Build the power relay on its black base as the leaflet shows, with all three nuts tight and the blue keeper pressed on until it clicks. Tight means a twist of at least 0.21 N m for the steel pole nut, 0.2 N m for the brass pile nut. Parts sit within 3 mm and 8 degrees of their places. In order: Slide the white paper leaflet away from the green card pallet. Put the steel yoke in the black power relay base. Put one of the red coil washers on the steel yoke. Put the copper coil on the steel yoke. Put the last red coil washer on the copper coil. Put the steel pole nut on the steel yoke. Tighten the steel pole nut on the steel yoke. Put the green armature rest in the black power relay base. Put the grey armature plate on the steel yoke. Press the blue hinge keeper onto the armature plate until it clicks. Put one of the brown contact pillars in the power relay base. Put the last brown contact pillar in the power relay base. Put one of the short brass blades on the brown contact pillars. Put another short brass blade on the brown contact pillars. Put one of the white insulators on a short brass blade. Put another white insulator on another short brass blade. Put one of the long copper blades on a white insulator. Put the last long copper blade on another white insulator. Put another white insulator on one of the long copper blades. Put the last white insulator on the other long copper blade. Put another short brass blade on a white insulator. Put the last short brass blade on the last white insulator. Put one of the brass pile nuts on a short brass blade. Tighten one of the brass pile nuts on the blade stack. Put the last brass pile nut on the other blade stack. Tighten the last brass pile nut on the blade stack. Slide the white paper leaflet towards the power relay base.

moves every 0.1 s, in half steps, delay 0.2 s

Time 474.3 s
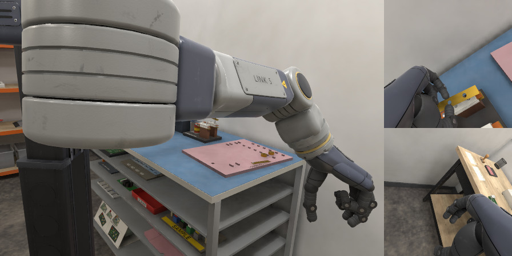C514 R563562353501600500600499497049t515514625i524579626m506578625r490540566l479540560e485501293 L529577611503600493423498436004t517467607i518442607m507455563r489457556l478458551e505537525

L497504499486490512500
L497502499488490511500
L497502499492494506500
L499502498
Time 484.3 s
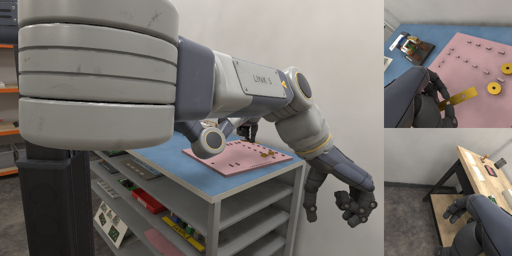C514 R563562352501600500600499497049t515514625i524579626m506578625r490540566l479540560e485501293 L562583534502600500515499401004t517467607i518442608m506456567r490458559l479460554e514565458

L446480577502536499500t502489494i502509495m500500498r500499498e501504533
L446480577502536499500
L446482575499536498500m500499498r500499498l500499499
L446482575499536498500
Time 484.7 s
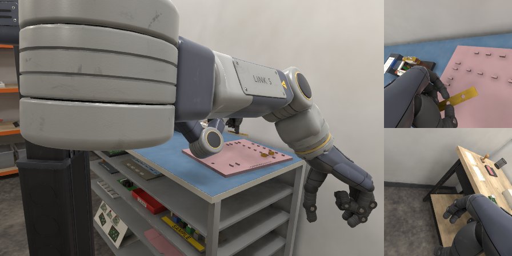C514 R563562352501600500600499497049t515514625i524579626m506578625r490540566l479540560e485501293 L550578553503600498484499401003t518467607i519442607m506456564r490457557l478459552e514566466

L448482576499538498500
L449482575501538497500
L448482573501536497500
L445480573499534498500
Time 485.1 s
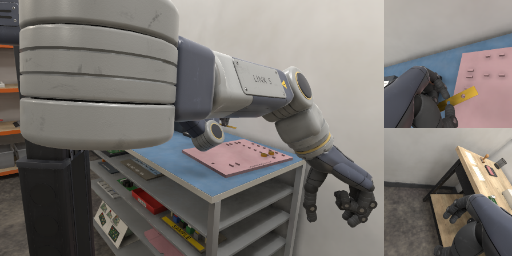C514 R563562352501600500600499497049t515514625i524579626m506578625r490540566l479540560e485501293 L540575568503600497460498408004t518467607i519442607m506455563r490457556l478458551e516563481

L446478575499532498500
L446480575499532498500
L446484575500530500500
L446490575500528500500
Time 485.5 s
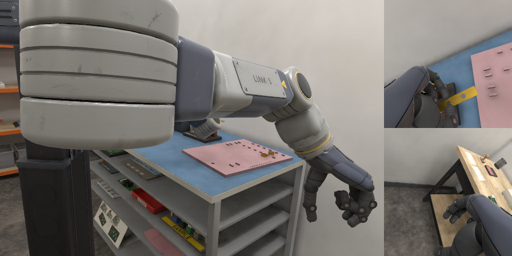C514 R563562353501600500600499497049t515514625i524579626m506578625r490540566l479540560e485501293 L529571584503600494438498422004t518467607i519442607m506455563r490457556l478458551e514554502

L452506568499524498500
L459522557501520497500
L474530537
L488530515502502499500
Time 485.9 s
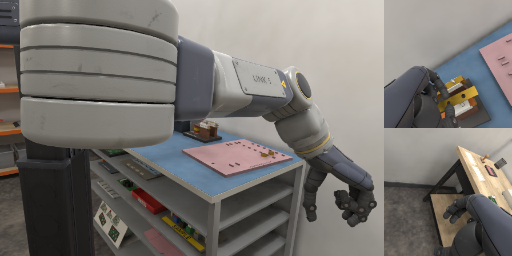C514 R563562353501600500600499497049t515514625i524579626m506578625r490540566l479540560e485501293 L519573600503600493424497435004t518467607i519442607m506455563r490457556l478458551e505547518

L496518501e501502497
L498506497
hold
L497498499t501488493i501508497m500500499
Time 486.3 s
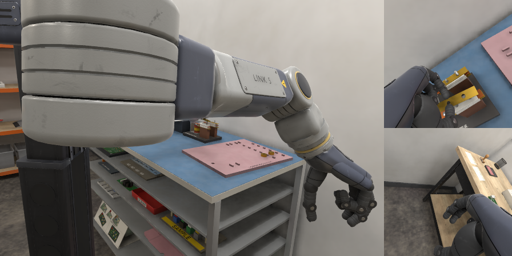C514 R563562353501600499600499497049t515514625i524579626m506578625r490540566l479540560e485501293 L517577602503600493423498436004t518467607i519442607m506455563r490457556l478458551e504547519

L497498499499500503500
L499498498496498508500
L502498499491494511500
L502498499487492513500
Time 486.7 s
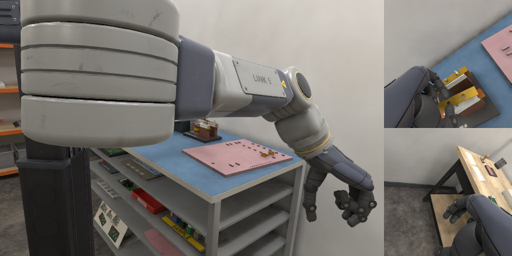C514 R563562353501600499600499497049t515514625i524579626m506578625r490540566l479540560e485501293 L517577602500600492424495435004t517467607i519442608m506455562r490457556l478458551e504547519

L501498497487492516500
L499500496488492515500
L499500498489492512500
L499500498493496507500
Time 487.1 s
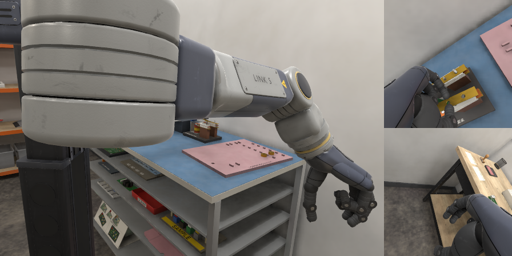C514 R563562353501600499600499497049t515514625i524579626m506578625r490540566l479540560e485501293 L518578601489597481430479432004t517467607i519442608m506455562r490457556l478458551e504543522

L499502498
L499502498500500500500
hold
hold
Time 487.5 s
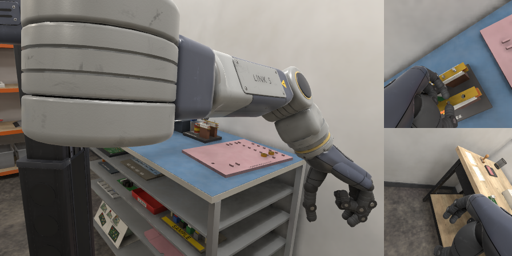C514 R563562353501600499600499497049t515514625i524579626m506578625r490540566l479540560e485501293 L518578601487597478431475432004t517467607i519442608m506455562r490457556l478458551e504542523

L499498498502500499500
L498498497507496493500
L497500495511494488500
L497502495509496492500
L498504497
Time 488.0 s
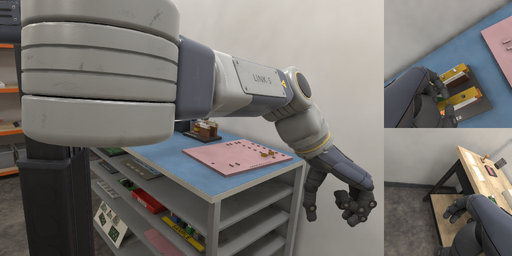C514 R563562353501600499600499497049t515514625i524579626m506578625r490540566l479540560e485501293 L518578601491598482432480429004t517467607i519442608m506455562r490457556l478458551e505545520

L499504498
L497504499
hold
L497502499
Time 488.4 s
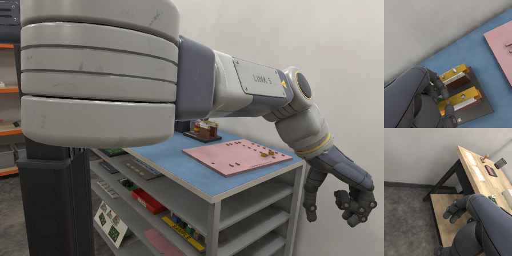C514 R563562353501600499600499497049t515514625i524579626m506578625r490540566l479540560e485501293 L518579601493599484432484428004t517467607i519442608m506455562r490457556l478458551e505546519

L497504499
L497504499
L499504498
L499504498
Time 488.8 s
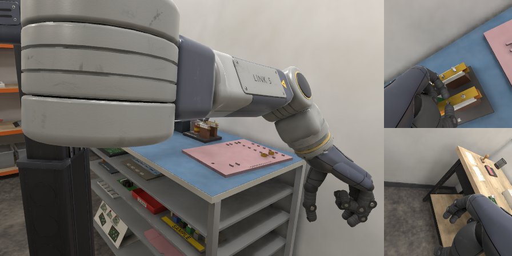C514 R563562353501600500600499497049t515514625i524579626m506578625r490540566l479540560e485501293 L518581601493598484432484428004t517467607i519442608m506455562r490457556l478458551e504546519

L499504498
L499504498
L497506499
L497504499
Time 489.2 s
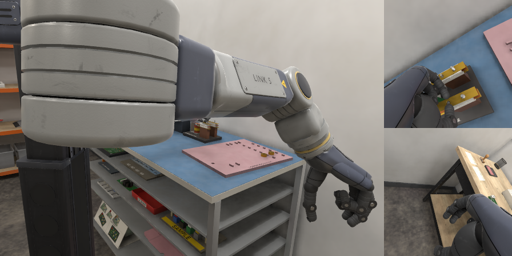C514 R563562353501600499600499497049t515514625i524579626m506578625r490540566l479540560e485501293 L518582601493598484432484428004t517467607i519442608m506455562r490457556l478458551e504547519

L497502499
hold
hold
hold
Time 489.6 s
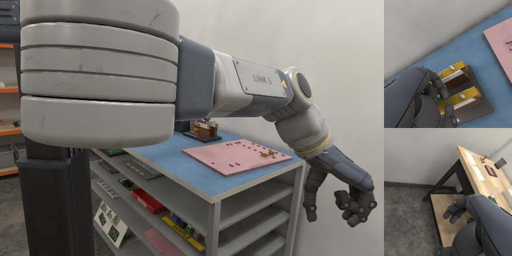C514 R563562353501600500600499497049t515514625i524579626m506578625r490540566l479540560e485501293 L518583601493598484432484428004t517467607i519442608m506455562r490457556l478458551e504547519

L499498498t501494497i501505498
Lt499500500i500501500
Lt500502500i500498500
Lt500503501i499497500
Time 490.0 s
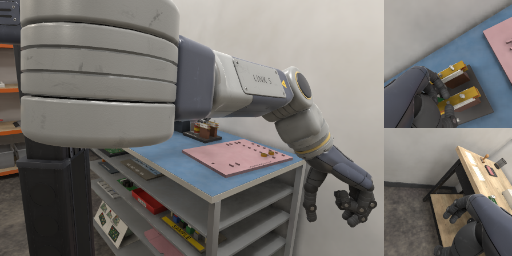C514 R563562353501600500600499497049t515514625i524579626m506578625r490540566l479540560e485501293 L518583601493598484432484428004t517467607i519442609m506455562r490457556l478458551e504547519

Lt500504500i499495500
Lt500505501i499493500m500501503r500501502l500501502
Lt500503499m500501506r500500504l501503503
Li500497499r500501504l500501503
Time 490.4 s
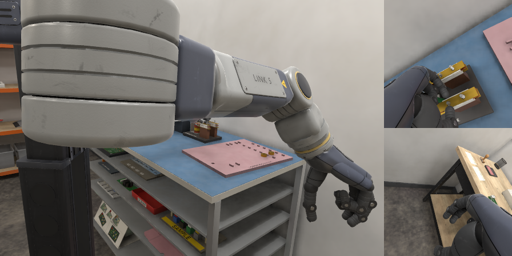C514 R563562353501600500600499497049t515514625i524579626m506578625r490540566l479540560e485501293 L518583601493598484432484428012t517472608i518435609m506455564r490457557l478458552e504547519

L499494498m500500506r500503504l501502503
L501476497m500500506r500503504l501502503
L507458493502498499500r500501504l501502503
L529456475502494499500m500500503r500499504l500500502
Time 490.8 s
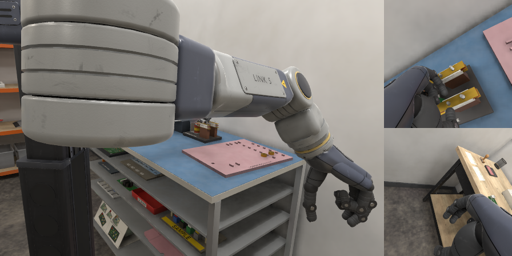C514 R563562353501600499600499497049t515514625i524579626m506578625r490540566l479540560e485501293 L518581601493598484432484428013t517473607i518434608m506456571r490460562l479461556e505547519

L552462455502490499500t500499500m500500502r500500502l500500501
L572478439504488499500r500500502l500500501
L584494431506486498500l500500501e546526426
L587504425506486498500e542528419
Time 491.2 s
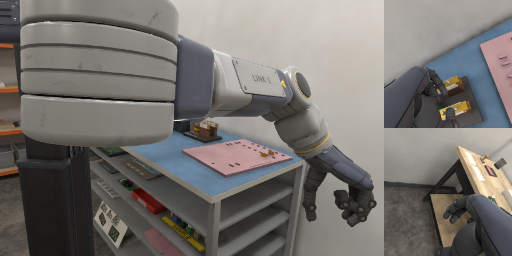C514 R563562353501600499600499497049t515514625i524579626m506578625r490540566l479540560e485501293 L529573592495599486437486423012t517472607i518434608m506456574r490460565l479462558e512548511

L584508424504484499500l500499501
L585508429504482499500
L584508431506482498500
L585510429506484498500
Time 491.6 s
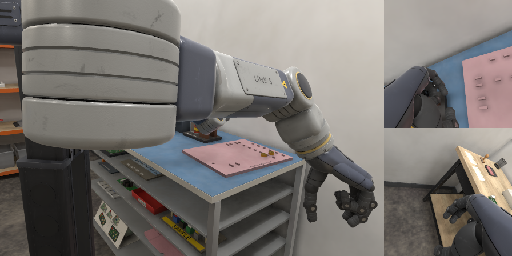C514 R563562353501600500600499497049t515514625i524579626m506578625r490540566l479540560e485501293 L549575576498599490448490415012t517472607i518434608m506456574r490460566l479461559e519555493

L586512428506484498500
L587512429506482498500
L587512432506482498500
L586512430506484501500
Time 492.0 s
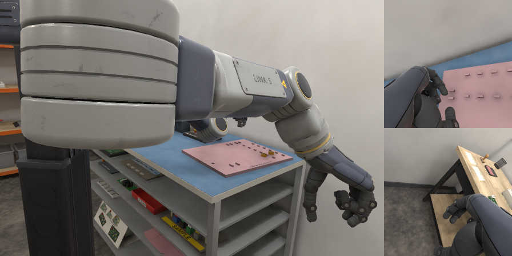C514 R563562352501600500600499497049t515514625i524579626m506578625r490540566l479540560e485501293 L568577560500600495459495409012t517472607i518434608m506456574r490460566l479461559e520558479

L584514431504486499500
L574520441504488499500
L558526454503490501500
L536528471502494499500
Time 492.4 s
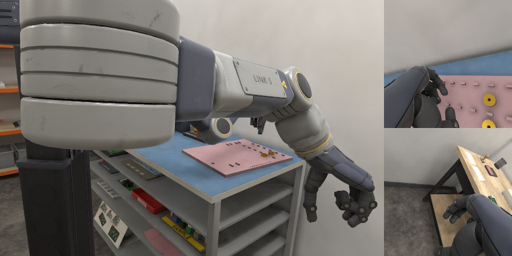C514 R563562352501600500600499497049t515514625i524579626m506578625r490540566l479540560e485501293 L587581545500600499470499405012t517472607i518434608m506456574r490460566l479461559e523556472

L517526486502496499500
L505516497
hold
hold
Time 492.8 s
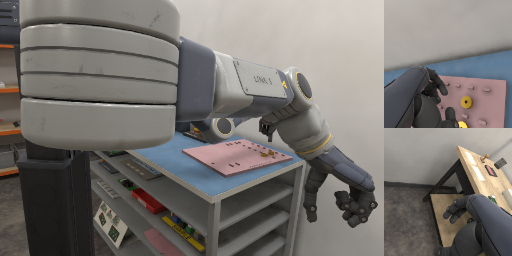C514 R563562352501600500600499497049t515514625i524579626m506578625r490540566l479540560e485501293 L593587541499600500473500404012t517472607i518434608m506456574r490460566l479461559e523556471

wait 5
Lt500501501i499499502
Lt501507509i499491511m499499512
Lt502521517i501476518m499489533
Lt500532516i503467514m498459547
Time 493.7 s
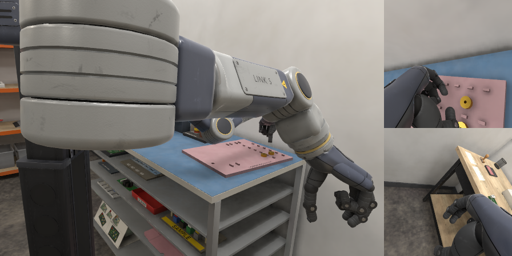C514 R563562352501600500600499497049t515514625i524579626m506578625r490540566l479540560e485501293 L592587541500600500473500404014t517473609i517431611m506456576r490460566l479461559e523556471

Lt498530508i506474505m500445539
Lt497522500i503488499m501454518
Li504494498m502474502
Lt499505499i502496499m501487499
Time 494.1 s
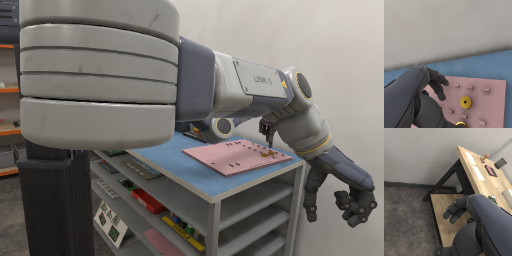C514 R563562352501600500600499497049t515514625i524579626m506578625r490540566l479540560e485501293 L592587541500600500473500404090t516507624i521398625m505407626r490460566l479461559e523556471

hold
hold
hold
hold
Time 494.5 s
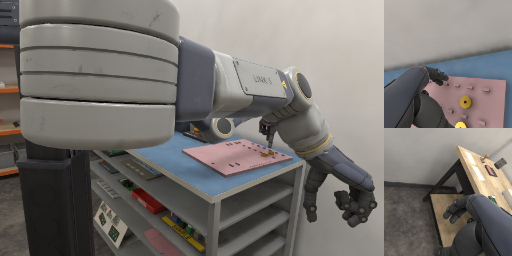C514 R563562352501600500600499497049t515514625i524579626m506578625r490540566l479540560e485501293 L592587541500600500473500404096t515512623i523394624m506394625r490460566l479461559e523556471

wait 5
L498502501500498500500t500491501i500509501m500506500
L501506502500496500500t500484501i500517501m500513500
L503506501500496500500t500485501m500513500
L503506501499496498500t499488500i501513500m500512500
L504506502499494498500t499487500i500513500m500512500
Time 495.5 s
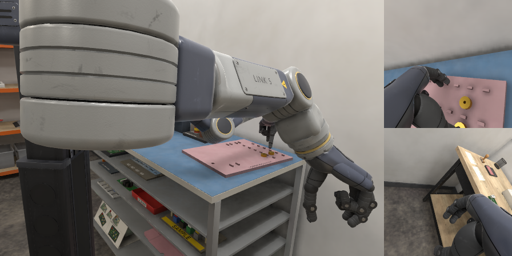C514 R563562352501600500600499497049t515514625i524579626m506578625r490540566l479540560e485501293 L593588541499600500475500403076t516498624i523409625m506405625r490460566l479461559e523555472

L504508502500494500500t500486500i500513500m500512500
L503510501502492499500t500487500i500512500m500512500
L503514501500492500500t500491500i500505500m500512500
L503514501500492500500t500498500i500504500m500505500
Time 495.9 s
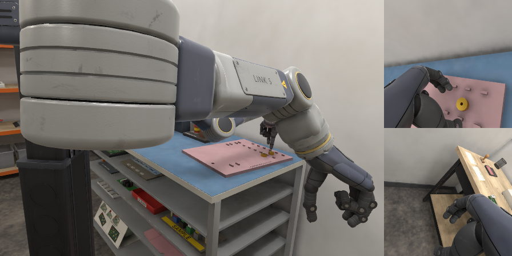C514 R563562352501600500600499497049t515514625i524579626m506578625r490540566l479540560e485501293 L595590542500600500481500402044t515482624i524425625m506421625r490460566l479461559e524554473

L503512501500492500500t500498500m500505500
L504520499500494500500t500498500i500502500m500501500
L506526501500496500500t501483497i499508499m500508498r500500498l500500498
L503526501t500495499i500502500m500503500r499500500l501500500
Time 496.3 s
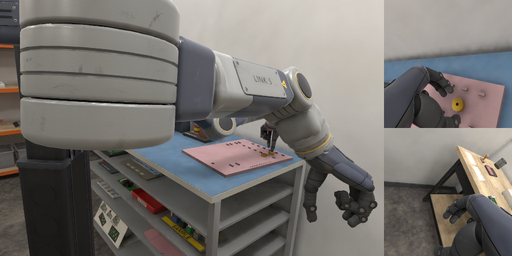C514 R563562352501600500600499497049t515514625i524579626m506578625r490540566l479540560e485501293 L596594542500600500485500401038t515480624i523428625m506426625r490460566l479461559e525553474

L498518501t501483496i499508499m500509498r500500498l500500498
L497510499t500508501i501496500m500498501r500500501l500500501
Li501496501m500497501l500500501
L497500499t499512502i501494501m500495501
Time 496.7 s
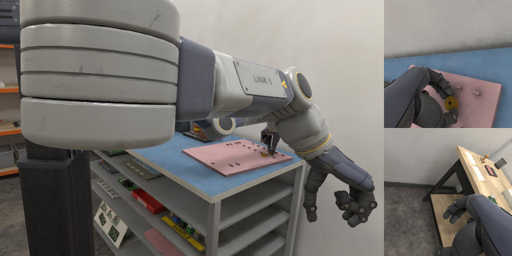C514 R563562352501600500600499497049t515514625i524579626m506578625r490540566l479540560e485501293 L596598542500600500486500401021t515469623i523433625m506432624r490460565l479461558e524554475

Lt500505501i500498501m500498501
Lt500496500i500504500m500504500
L498498501500498500500i500506500
L497498502t500494500i500506500m500506500
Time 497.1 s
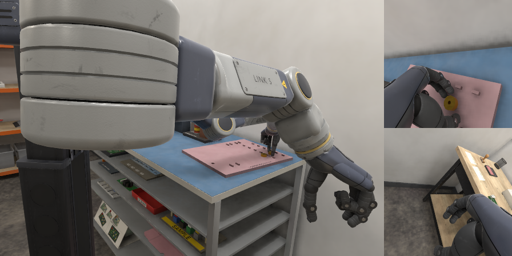C514 R563562352501600500600499497049t515514625i524579626m506578625r490540566l479540560e485501293 L596599542500600500486500401035t515478624i524429626m506428626r490460566l479461559e524554475

Lt500496500i500506500m500505500
Lt500497500i500506500m500505500
Lt500496500i500506500m500505500
Lt500501500i500506500m500500499
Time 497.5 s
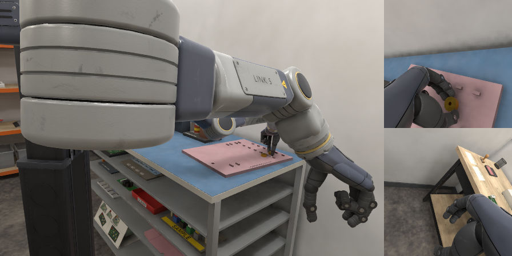C514 R563562352501600500600499497049t515514625i524579626m506578625r490540566l479540560e485501293 L596598542500600500487500401021t515472624i524437626m506435626r490460566l479461559e524553475

Lt500497499i499502499m500502499
L500498500t501491497i499504498m500504498r500500498l500500498
Lt501485496i499504498m500506498r500500497
Lt501489498i499504499m500504499l501500497
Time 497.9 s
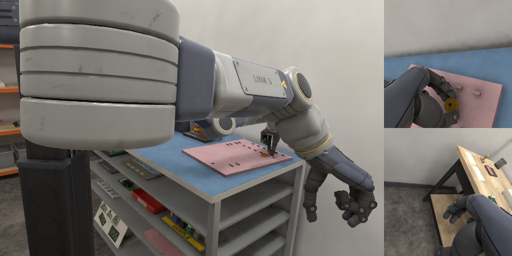C514 R563562352501600500600499497049t515514625i524579626m506578625r490540566l479540560e485501293 L596598542500600500487500401020t515472624i524439626m506436625r490460566l479461559e525553475

Lm500505498r500500497
Lt500492498i499505498r500500497l501499498
L496496501l500500498
L496478501t500491497r500500497l500500498
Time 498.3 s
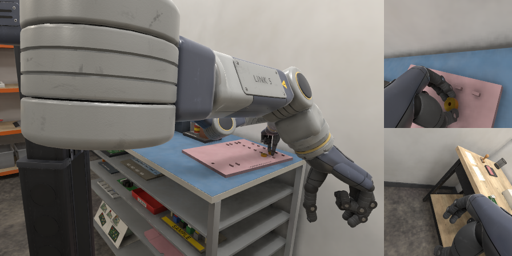C514 R563562352501600500600499497049t515514625i524579626m506578625r490540566l479540560e485501293 L597598542500600500487500401018t515471624i523439626m506436625r490460562l479461556e525553475

L492460503l500500498e508488490
L476448514
L457444529500498500500r500499497l500499498
L445450540
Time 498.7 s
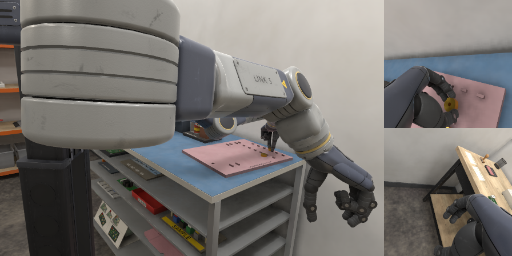C514 R563562352501600500600499497049t515514625i524579626m506578625r490540566l479540560e485501293 L593589544500600500487500401018t515471624i524439625m506436625r490460559l479460553e525552474

L437456547500498500500
L436456548500496500500i499504499r499499499l500499499
L437456547500496500500
L437458547500496500500
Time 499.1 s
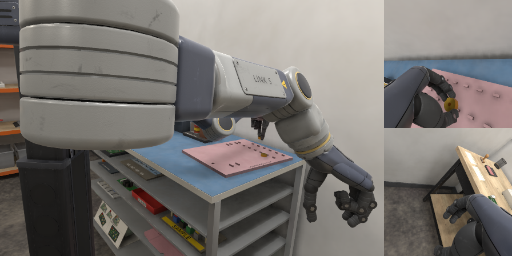C514 R563562353501600500600499497049t515514625i524579626m506578625r490540566l479540560e485501293 L580579555500600500489500401018t515471624i524439625m506436625r490459557l478459552e524554475

L437460547t501491498r500498499l500499499
L442466543500498500500
L446472538
L457484529500498500500t501490498m500506498
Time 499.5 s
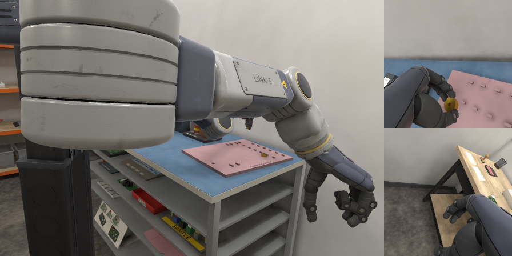C514 R563562352501600500600499497049t515514625i524579626m506578625r490540566l479540560e485501293 L567571565500600500491500400019t515471624i523439625m506436625r490457556l478458551e523554480

L470492520
L483498511
hold
hold
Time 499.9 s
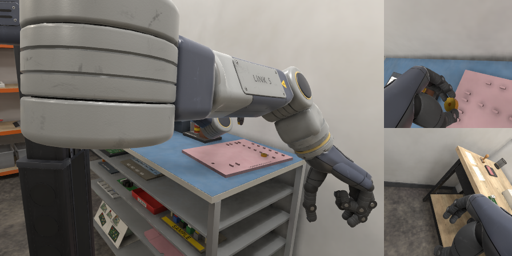C514 R563562353501600500600499497049t515514625i524579626m506578625r490540566l479540560e485501293 L562570569500600500492500400018t516471624i523439625m506437625r490457556l478458551e523554483

Lt500489497
hold
L497498499t500488497i500505499
B498503500
Lm499507498 B491511500
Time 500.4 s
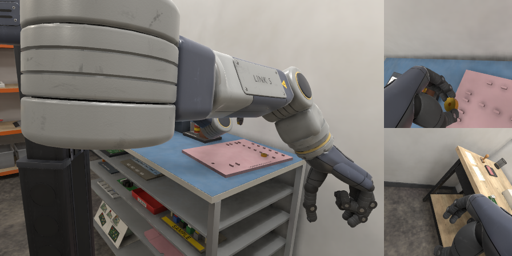C514 R563562352501600500600499497049t515514625i524579626m506578625r490540566l479540560e485501293 L562570569500600500492500400018t515471624i524439625m506436625r490457556l478458551e523554483

Lm499507497 B482522500
Lt500488496i499505498 B474532499
Lt500487496 B468540499
Lm500507497 B465544500
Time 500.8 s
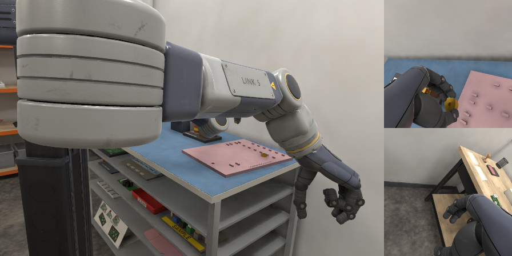C514 R557562360500600500600500497049t515514625i524579626m506578625r490540566l479540560e478501302 L556570576500600501492501400018t515471624i524439625m506437625r490457556l478458551e516554492

B465544500
B467541499
B472534499
B480525500
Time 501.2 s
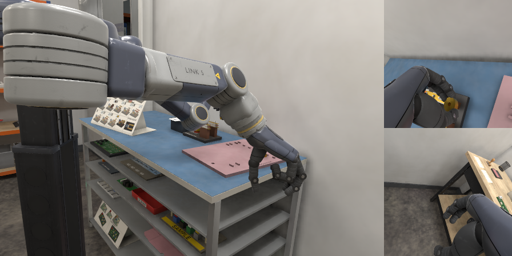C514 R541561382501600499600499497049t515514625i524579626m506578625r490540566l479540560e463501321 L540570598500600500492500400018t515471624i524439625m506436625r490457556l478458551e501554511

B489514500
hold
hold
hold
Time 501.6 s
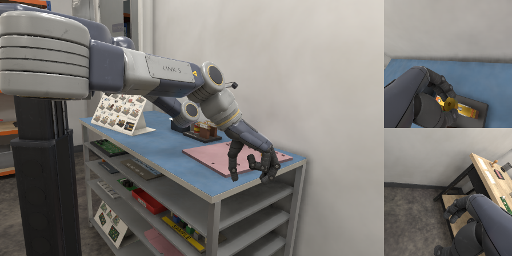C514 R535561389501600499600499497049t515514625i524579626m506578625r490540566l479540560e458501329 L535570605500600500492500400018t515471624i524439625m506436625r490457556l478458551e496554518

hold
hold
hold
hold
